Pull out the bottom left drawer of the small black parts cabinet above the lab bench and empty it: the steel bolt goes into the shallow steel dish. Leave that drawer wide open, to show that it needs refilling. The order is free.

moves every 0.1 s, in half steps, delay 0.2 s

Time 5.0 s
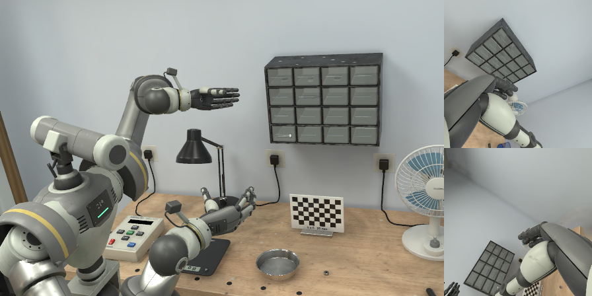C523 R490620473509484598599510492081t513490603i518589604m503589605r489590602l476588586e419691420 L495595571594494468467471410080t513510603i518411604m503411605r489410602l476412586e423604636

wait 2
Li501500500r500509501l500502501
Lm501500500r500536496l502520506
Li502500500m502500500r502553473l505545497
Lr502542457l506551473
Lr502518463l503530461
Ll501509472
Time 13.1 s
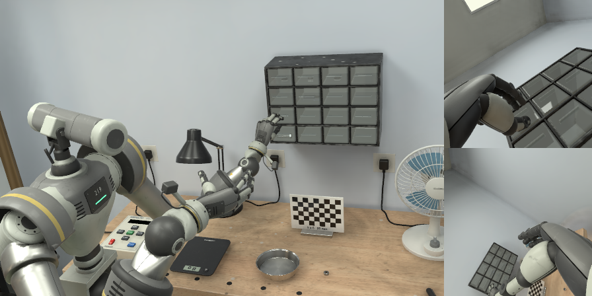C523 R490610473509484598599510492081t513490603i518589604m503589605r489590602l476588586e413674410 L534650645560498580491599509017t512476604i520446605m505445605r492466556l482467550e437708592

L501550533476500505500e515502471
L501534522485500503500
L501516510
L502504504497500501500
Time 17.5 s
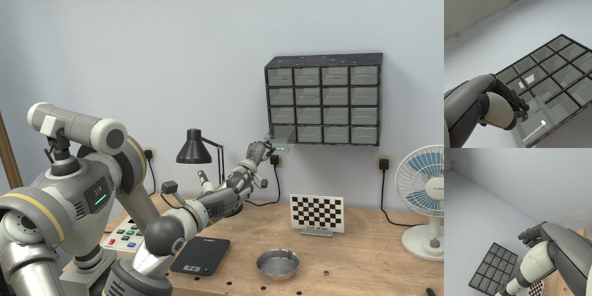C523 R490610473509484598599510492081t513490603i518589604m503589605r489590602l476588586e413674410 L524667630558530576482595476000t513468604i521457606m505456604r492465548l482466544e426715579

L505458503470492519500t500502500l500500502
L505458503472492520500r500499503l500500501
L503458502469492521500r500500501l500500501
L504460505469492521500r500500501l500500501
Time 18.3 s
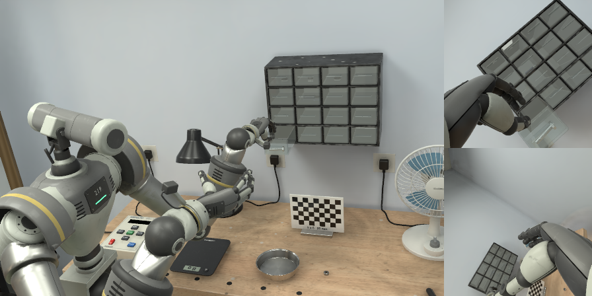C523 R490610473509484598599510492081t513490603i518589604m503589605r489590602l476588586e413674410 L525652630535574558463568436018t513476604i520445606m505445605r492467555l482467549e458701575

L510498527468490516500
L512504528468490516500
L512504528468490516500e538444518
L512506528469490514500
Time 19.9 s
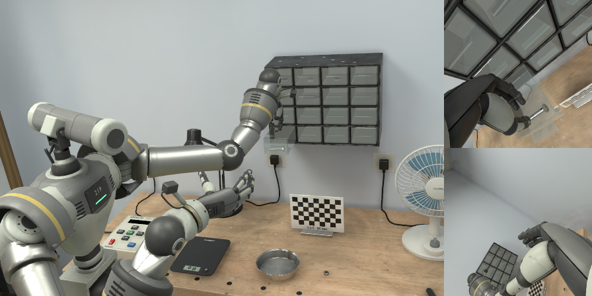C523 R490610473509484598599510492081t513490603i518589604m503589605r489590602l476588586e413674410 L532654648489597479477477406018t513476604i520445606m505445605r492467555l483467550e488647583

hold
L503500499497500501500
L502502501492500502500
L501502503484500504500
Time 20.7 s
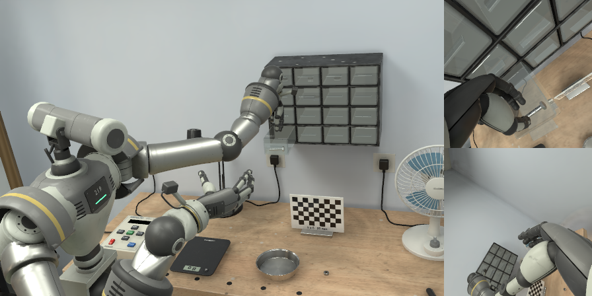C523 R490610473509484598599510492081t513490603i518589604m503589605r489590602l476588586e413674410 L532655648485593467478464409018t513476604i520445606m505445605r492467555l482467550e488642587

L500542500
L500546500
L500546500
L500540500
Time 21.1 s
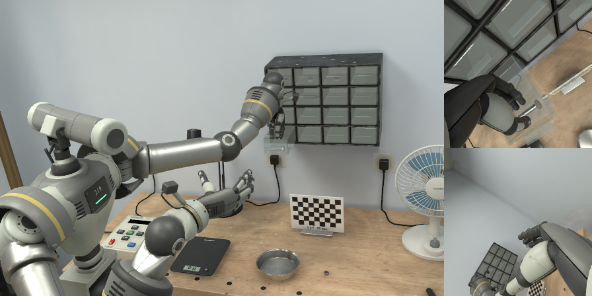C523 R490610473509484598599510492081t513490603i518589604m503589605r489590602l476588586e413674410 L532663648483591462479459411018t513476604i520445606m505445605r492467555l482467550e487643590

L500534500501500498500
L501522503512502495500
L502510504524506491500
L501504503530508488500
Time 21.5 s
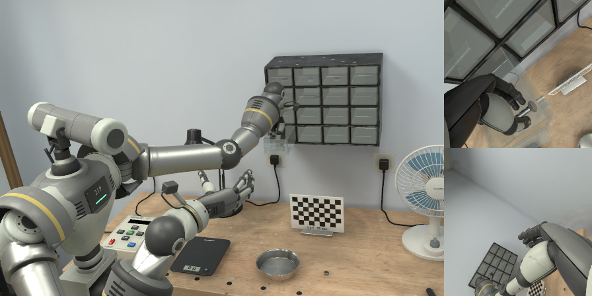C523 R490610473509484598599510492081t513490603i518589604m503589605r489590602l476588586e413674410 L532671649484592463478460411018t513476604i520445606m505445605r492467555l482467550e486649588

L500504504531508486500t500499500i500503500m500502500
L499506506530508485500t500497499i500503499
L500508504527506486500t500493499i499505499m500503499r500499499l500500499
L501506503518504492500t500492498i499504499m500503499r500500498l500500498
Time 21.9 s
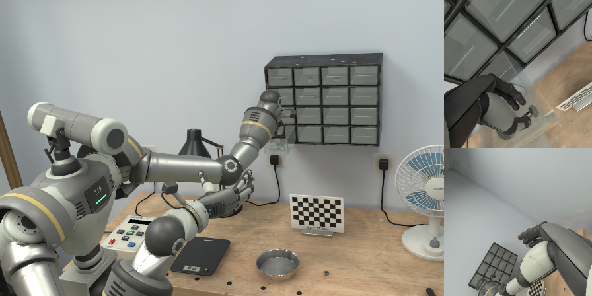C523 R490610473509484598599510492081t513490603i518589604m503589605r489590602l476588586e413674410 L533673650492598485470483406016t513475604i520446606m505446605r492467555l483467550e486659581

Lt500493498m500503498r500500497
Li500502499m500502499l500500498
Li500503499r500500498l501500498
Lm500502500r500500498
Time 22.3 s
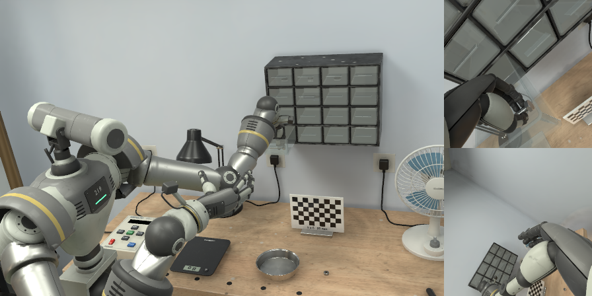C523 R490610473509484598599510492081t513490603i518589604m503589605r489590602l476588586e413674410 L533673651496600496467495406007t513469603i519450605m505449604r492466553l482467548e484666577

Lr500500498l500500498
Lt501496499r500500498l500500498
Lt501495499m500502499r499500498
Li500503499r499499498l500499498
Lm500503499
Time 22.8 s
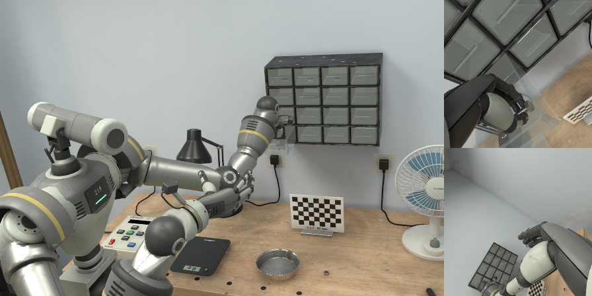C523 R490610473509484598599510492081t513490603i518589604m503589605r489590602l476588586e413674410 L533673651496600496467495406006t513469603i520450604m505450604r492467550l482467545e484666577

Lt501494498i499504499r500499499
Lr500499499l500499499
L500498500t501493498m500503499r500499499
Lr500499499
Li500505499m500504499r500499499
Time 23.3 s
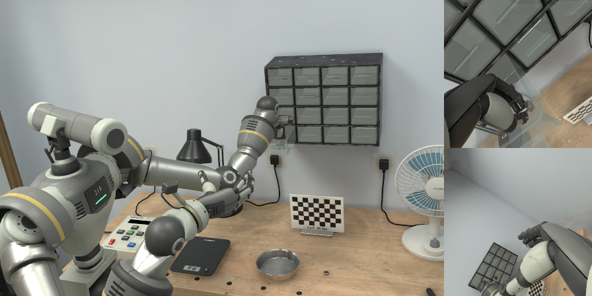C523 R490610473509484598599510492081t513490603i518589604m503589605r489590602l476588586e413674410 L533673651496600496467495406006t513469603i519451605m505450604r492465548l482466543e484666577

Lt501493498
hold
Lt501491497i499506498m500504498
hold
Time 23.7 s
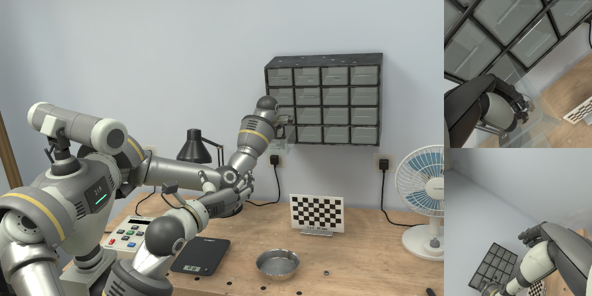C523 R490610473509484598599510492081t513490603i518589604m503589605r489590602l476588586e413674410 L533673651496600496467495406005t513469603i520451605m505451605r492464547l482465543e484666577

Lm500505498
L500498500
L500494500
L500490500
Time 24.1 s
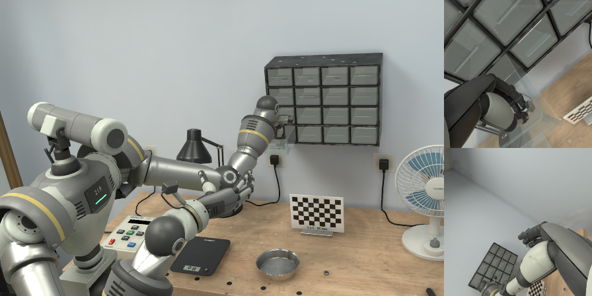C523 R490610473509484598599510492081t513490603i518589604m503589605r489590602l476588586e413674410 L533673651496600496467495406005t513469603i520452605m506451604r492464547l482465543e484666577

L500488500
L500478500
L500464500
L500444500
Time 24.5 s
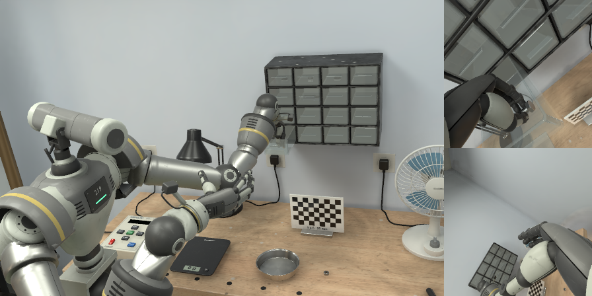C523 R490610473509484598599510492081t513490603i518589604m503589605r489590602l476588586e413674410 L533671651496600496467495406004t513469603i520452605m506451604r492464547l482465543e484665577

L499428497
L494424483505504496500e513464489
L491434464511510493500e510486464
L486460441518516490500e500526442
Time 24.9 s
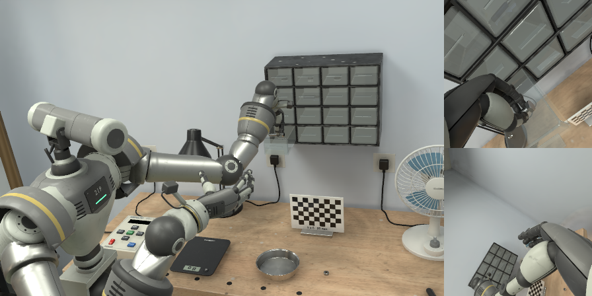C523 R490610473509484598599510492081t513490603i518589604m503589605r489590602l476588586e413674410 L533658651497600496467495406004t513469603i520452605m506451604r492464547l482465543e486658579

L481484426523520488500t502490497e488558430
L478502420524522486500e477574428
L480506421524522486500
L480518423523524485500e457582442
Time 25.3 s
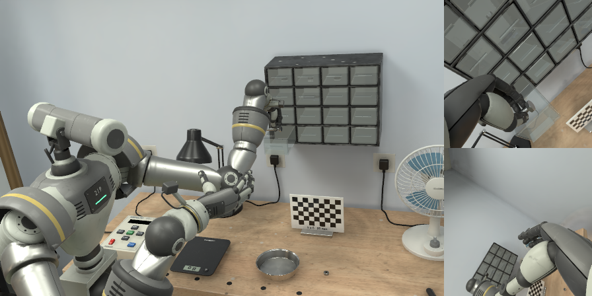C523 R490611473509484598599510492081t513490603i518589604m503589605r489590602l476588586e413674410 L530651638506599510456512411004t513469604i520452605m506451604r492464547l482465543e486662568

L481534426523524485500e439600469
L481558433519526488500e418618501
L485578442514526488500e400622524
L490592454509526489500e388612541
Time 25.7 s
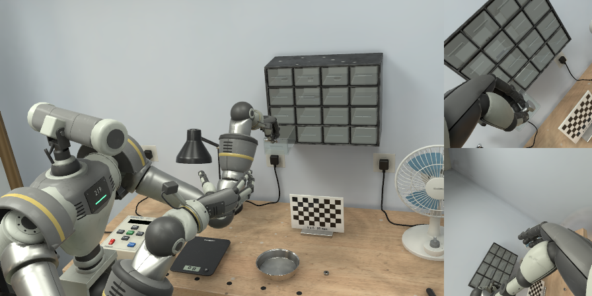C523 R490610473509484598599510492081t513490603i518589604m503589605r489590602l476588586e413674410 L526656622520595525443532424004t514469604i520452605m506451604r492464547l482465543e477681557

L494598464505524491500e381596553
L495602469504522493500t500494498e376578561
L497604470504522493500e371562568
L497600470504522493500t498507502i500498501m500497502r500502509l501502507e375544570
